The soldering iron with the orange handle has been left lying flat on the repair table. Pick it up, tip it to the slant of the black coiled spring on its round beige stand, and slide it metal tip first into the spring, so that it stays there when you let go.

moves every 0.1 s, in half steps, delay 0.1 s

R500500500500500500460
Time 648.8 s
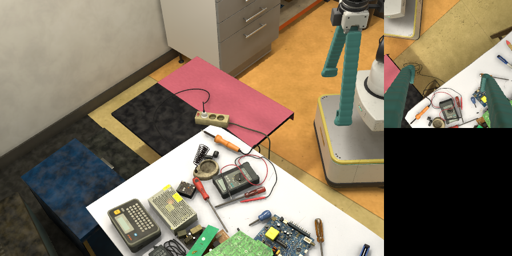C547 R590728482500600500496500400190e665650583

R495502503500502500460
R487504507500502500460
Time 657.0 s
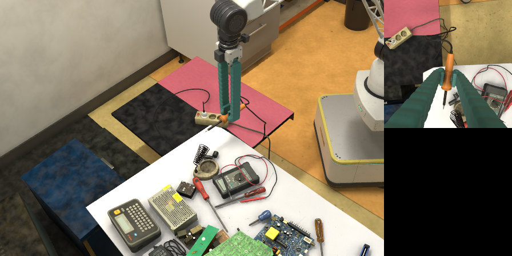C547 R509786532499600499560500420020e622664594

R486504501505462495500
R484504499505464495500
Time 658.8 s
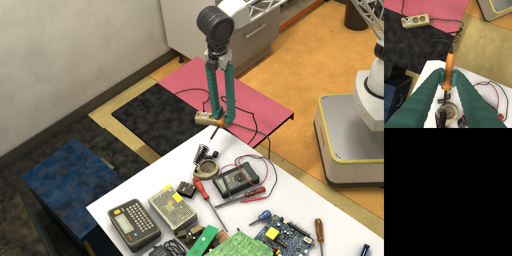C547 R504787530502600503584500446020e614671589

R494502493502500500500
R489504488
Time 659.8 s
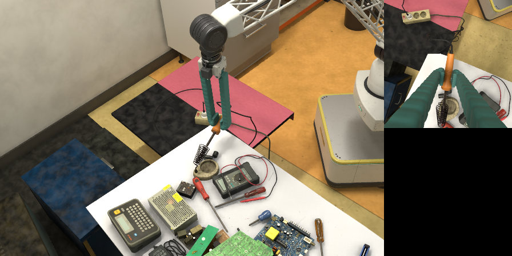C547 R500789524503600504585499447020e608677583

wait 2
R500498498
R499498494
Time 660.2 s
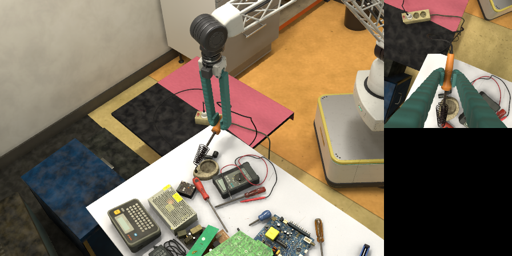C547 R500789524503600504585499447020e608677583

R496500491
R492502489
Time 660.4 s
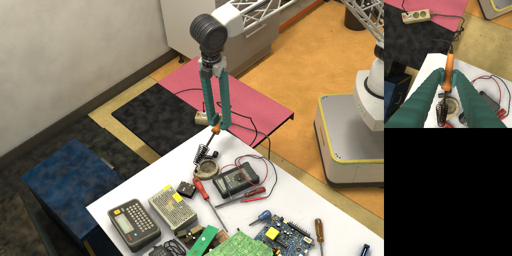C547 R500789523503600504585499447020e608678583

R492502489
R492502489
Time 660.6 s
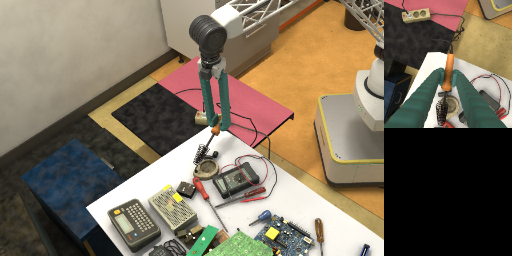C547 R499790522503600504585499447020e606679582

hold
hold
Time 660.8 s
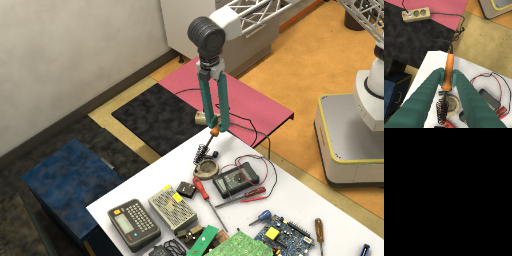C547 R498790521503600504585499447020e606680581

R500498500
hold
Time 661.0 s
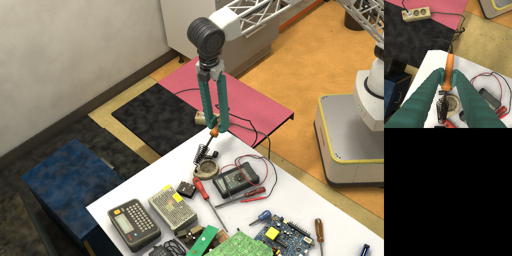C547 R498790521503600504585499447020e606680581

hold
R497500495
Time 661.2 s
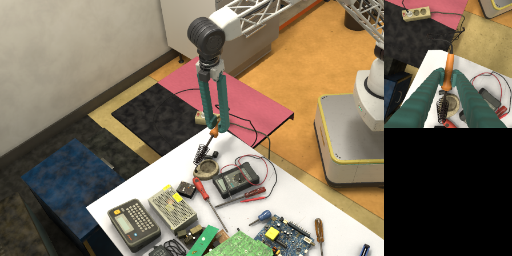C547 R498790521503600504585499447020e606680581

R493502487
R487506478
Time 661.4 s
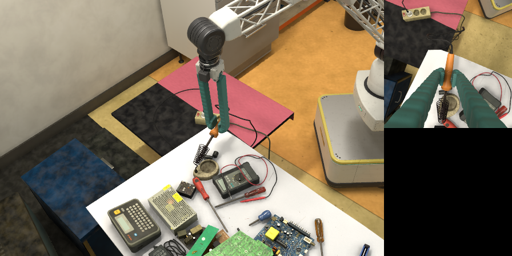C547 R497790520503600504585499447020e605681580

R482508471
R481510467
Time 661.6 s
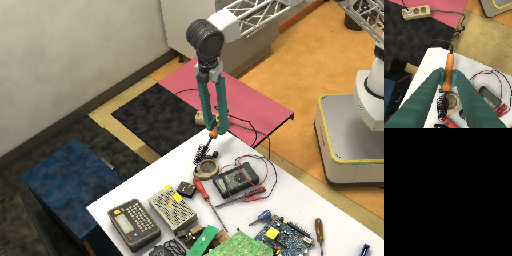C547 R496791517503600504585499447020e603684578

R481506469
R485506477
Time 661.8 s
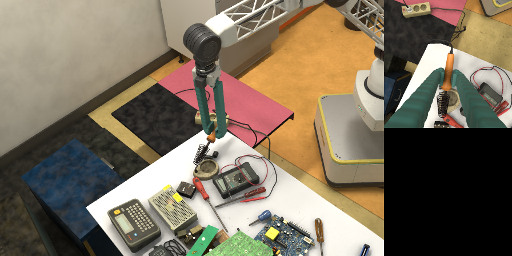C547 R494792514503600504585499447020e600688575

R488506482
R491504487
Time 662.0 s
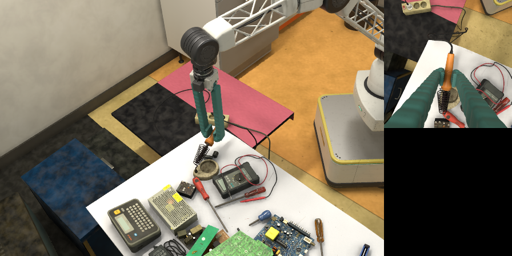C547 R492793512503600504585499447020e598690574

R494502491
R497498495
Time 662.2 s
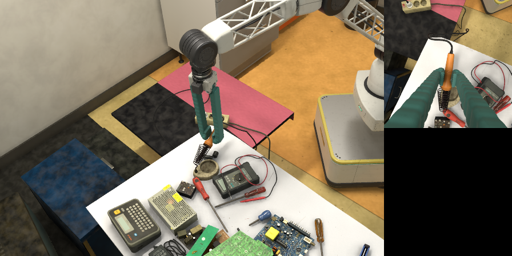C547 R491793510503600504585499447020e598691573

hold
hold
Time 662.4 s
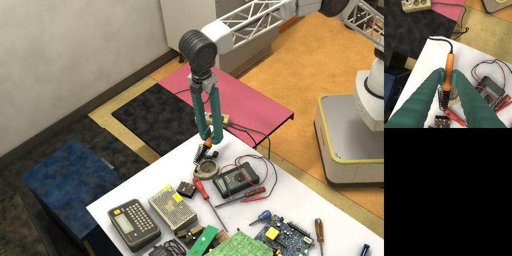C547 R491793510503600504585499447020e598691573

R500498502
hold
hold
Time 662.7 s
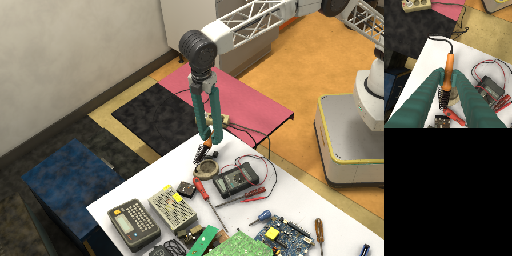C547 R491793510503600504585499447020e598691573

hold
R500498502
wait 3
R500498500500500500530
hold
hold
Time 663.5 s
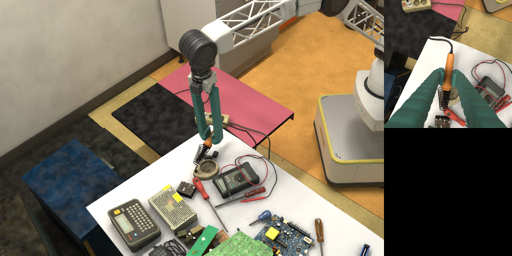C547 R491793510503600504585499447020e598691573

hold
hold
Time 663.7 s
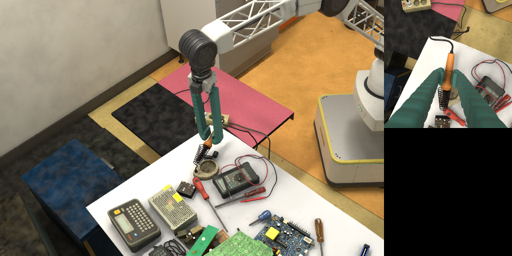C547 R491793510503600504585499447028e598691573

hold
hold
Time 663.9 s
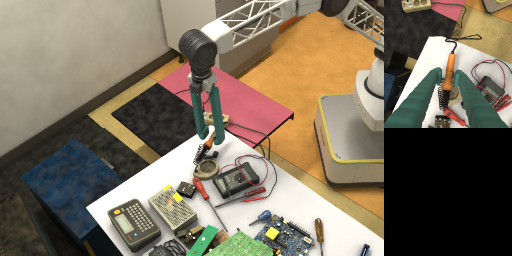C547 R491793510503600504585499447045e598691573

hold
R500500500500500500525
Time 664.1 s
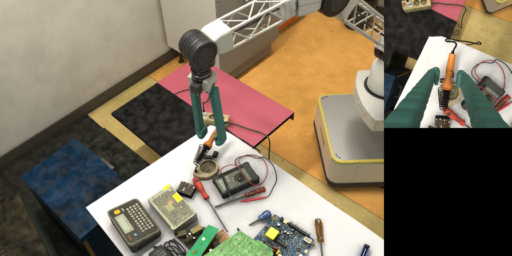C547 R491793510503600504585499447050e598691573

R500492500
R500480500
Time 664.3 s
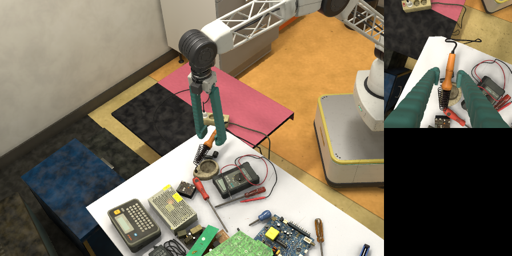C547 R491793510503600504585499447050e598691573

R500460500
R500442500
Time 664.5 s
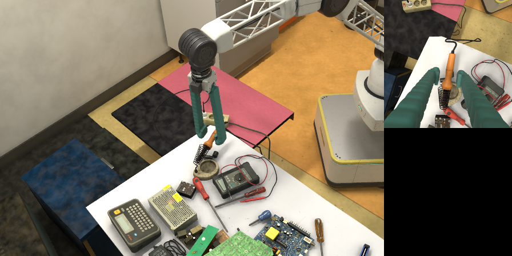C547 R491790510503600504585499447052e598691573

R500426498
R501418496
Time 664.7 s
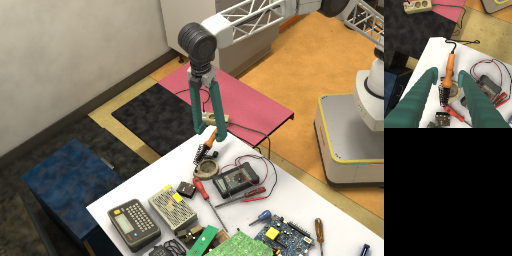C547 R491783510503600504585500447068e597692572

R502424498
R500436502
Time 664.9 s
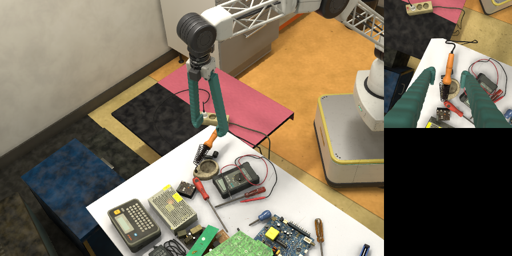C547 R491774509502600504585500447075e596693571

R500456502
R500472502
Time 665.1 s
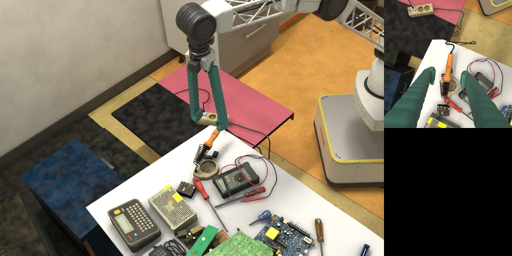C547 R491768509502600503585500447075e594695571

R500488500
hold
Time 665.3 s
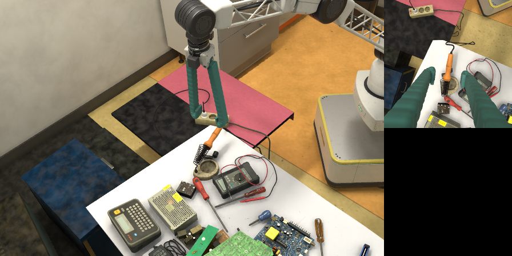C547 R491765509503600504585500447075e593697570

hold
R502500502
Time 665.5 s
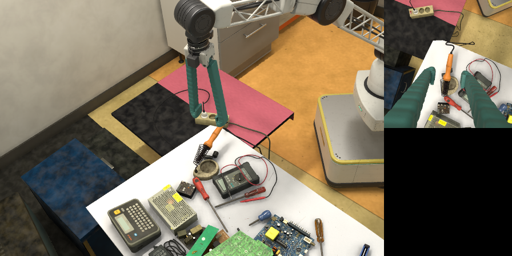C547 R491765509503600504585500447075e593697570

hold
hold
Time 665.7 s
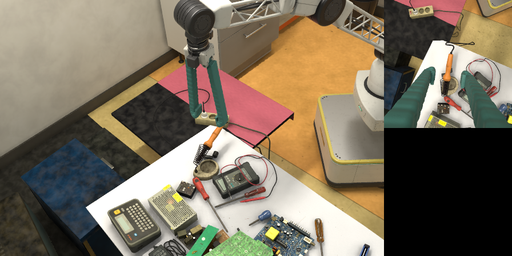C547 R491765509503600504585499447075e593697570

hold
hold
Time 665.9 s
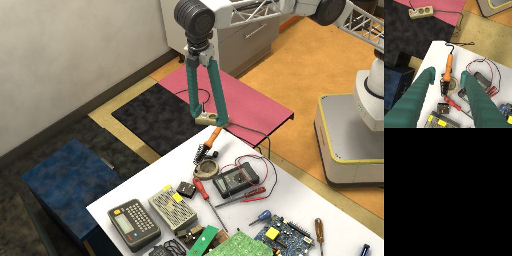C547 R491765509503600504585499447075e593697570

hold
hold
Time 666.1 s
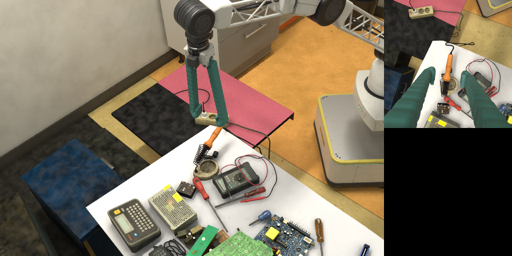C547 R491765509503600504585499447075e593697570

hold
hold
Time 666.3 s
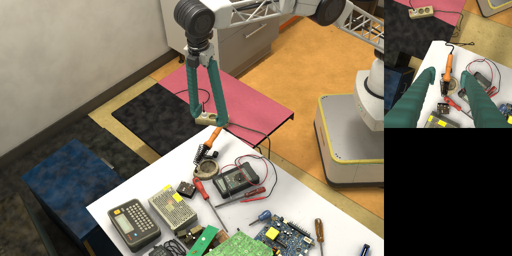C547 R491765509503600504585499447075e593697570

hold
hold
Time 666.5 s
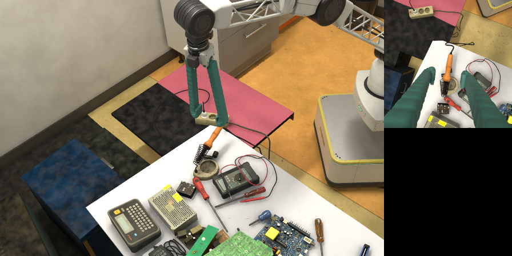C547 R491765509503600504585499447075e593697570

done
